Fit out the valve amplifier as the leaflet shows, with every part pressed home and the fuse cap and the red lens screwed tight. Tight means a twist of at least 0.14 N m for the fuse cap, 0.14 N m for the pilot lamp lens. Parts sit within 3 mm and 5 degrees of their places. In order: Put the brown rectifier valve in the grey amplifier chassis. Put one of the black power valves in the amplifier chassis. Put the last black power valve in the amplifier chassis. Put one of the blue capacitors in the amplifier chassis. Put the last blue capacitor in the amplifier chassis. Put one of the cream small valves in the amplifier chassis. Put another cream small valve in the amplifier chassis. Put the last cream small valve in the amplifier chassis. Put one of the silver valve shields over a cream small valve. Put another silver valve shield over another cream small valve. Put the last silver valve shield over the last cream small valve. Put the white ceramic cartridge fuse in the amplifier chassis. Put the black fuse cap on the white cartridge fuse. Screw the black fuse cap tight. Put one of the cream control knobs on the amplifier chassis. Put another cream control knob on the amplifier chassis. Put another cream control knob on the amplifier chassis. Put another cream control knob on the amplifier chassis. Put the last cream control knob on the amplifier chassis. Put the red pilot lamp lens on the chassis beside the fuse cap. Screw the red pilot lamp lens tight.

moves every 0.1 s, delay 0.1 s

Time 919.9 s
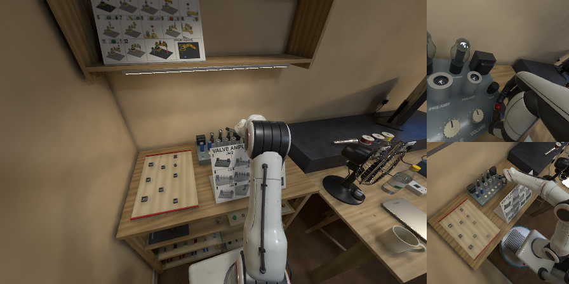C538 R555668445500600500561499579009t524544655i525584656m509564589r486560580l469560572e531556324

R500500499500504500500
R500500499500504500500
R500500499500503499500
R500500499500503499500
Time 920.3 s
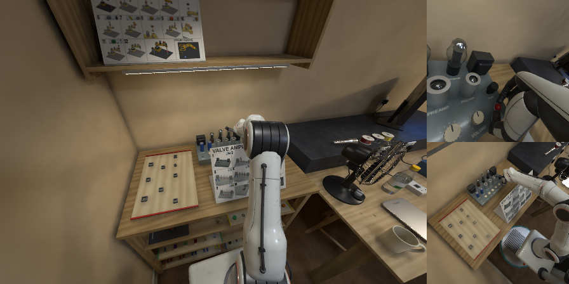C538 R555668445500600500565500576009t524544655i525584656m509564589r486560580l469560572e530557324

R500500499500502500500
hold
hold
hold
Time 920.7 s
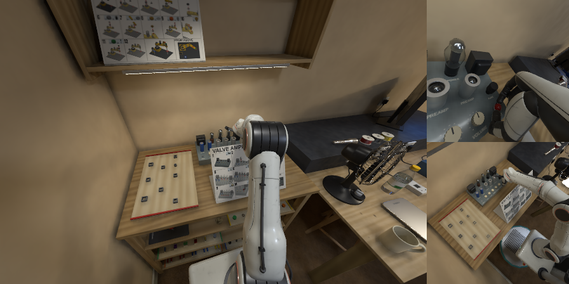C538 R555668445500600500568500574009t524544655i525584656m509564589r486560580l469560572e530557325

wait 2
R500500499500502500500
R500500499500503500500
R500500499500503500500
R500500499500503500500
R500500499500504500500
